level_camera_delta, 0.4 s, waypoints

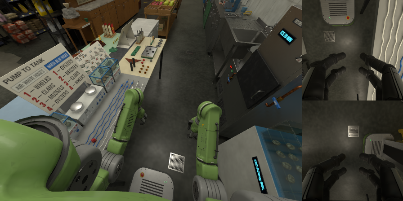R 259 658 254, 0 100 1, -24 1 -97, 30, tips 18 -23 147, 18 23 147, -18 23 146, -18 -23 146. L -84 658 336, 0 100 0, -96 0 29, 30, tips 19 23 147, 18 -23 147, -18 -23 146, -18 23 146. Base. Camera 1659, 0 79 61, 100 0 0

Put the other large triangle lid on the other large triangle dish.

R502501501500500500499t500500500i500500500m500500500r500500500 L502500501500500500500i500500500m500500500r500500500 B532471531
